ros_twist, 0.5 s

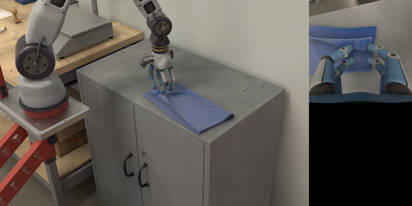R 633 -208 938, 0 0 -100, 16 99 0, 34, tips 18 -25 146, 18 25 146, -18 24 147, -18 -24 147. Base. Camera -314 -1191 1748, 57 62 -54, 71 -70 -5

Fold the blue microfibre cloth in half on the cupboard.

twist: {linear: {x: -0.039, y: 0.005, z: 0.004}, angular: {x: 0.00, y: 0.00, z: 0.00}}
gripper: {position: 0.045}
thumb: {thumb_x: 0.000, thumb_y: -0.012, thumb_z: 0.000}
index: {index_x: 0.000, index_y: 0.014, index_z: 0.000}
middle: {middle_x: 0.000, middle_y: 0.013, middle_z: 0.000}
ring: {ring_x: 0.000, ring_y: -0.013, ring_z: 0.000}
cmd_vel: {linear: {x: 0.000, y: 0.000}, angular: {z: 0.000}}
